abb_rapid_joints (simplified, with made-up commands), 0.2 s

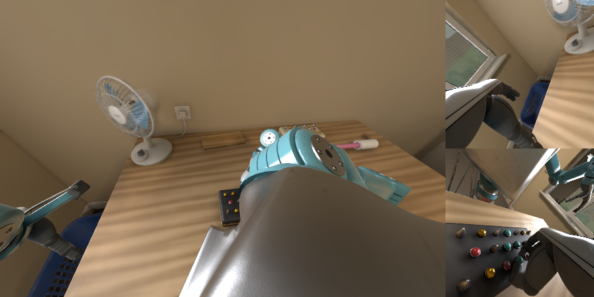R joints -49 26 55 124 97 -89 -87, 154 -408 49, 2 6 -100, 41 91 6, 5, tips 18 32 106, 18 60 108, 7 45 63. L joints 79 2 -66 107 34 -115 78, 471 -43 225, 0 0 -100, -100 0 0, 96, tips 15 12 123, 21 -106 124, 4 -106 125. Torso joints 251. Base. Head -68 42. Camera 123 -78 562, 28 -69 -67, -93 -38 0
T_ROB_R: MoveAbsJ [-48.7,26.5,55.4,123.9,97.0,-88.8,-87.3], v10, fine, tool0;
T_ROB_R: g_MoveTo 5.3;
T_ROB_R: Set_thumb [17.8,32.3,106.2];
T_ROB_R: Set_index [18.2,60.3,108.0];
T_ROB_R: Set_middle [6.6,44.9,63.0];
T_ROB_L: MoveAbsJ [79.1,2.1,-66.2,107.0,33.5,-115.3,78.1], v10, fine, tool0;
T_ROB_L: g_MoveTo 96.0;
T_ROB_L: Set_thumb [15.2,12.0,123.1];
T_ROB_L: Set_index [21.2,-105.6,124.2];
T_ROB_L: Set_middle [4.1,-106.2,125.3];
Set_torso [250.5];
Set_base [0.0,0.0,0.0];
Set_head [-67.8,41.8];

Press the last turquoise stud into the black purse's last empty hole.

T_ROB_R: MoveAbsJ [-48.3,26.3,54.5,123.4,96.4,-88.4,-87.7], v20, fine, tool0;
T_ROB_R: g_MoveTo 0.0;
T_ROB_R: Set_thumb [18.0,36.6,104.3];
T_ROB_R: Set_index [19.1,55.3,105.2];
T_ROB_R: Set_middle [6.6,44.9,62.9];
T_ROB_L: MoveAbsJ [79.1,2.1,-66.2,107.0,33.5,-115.2,78.0], v10, fine, tool0;
Set_head [-67.6,41.9];
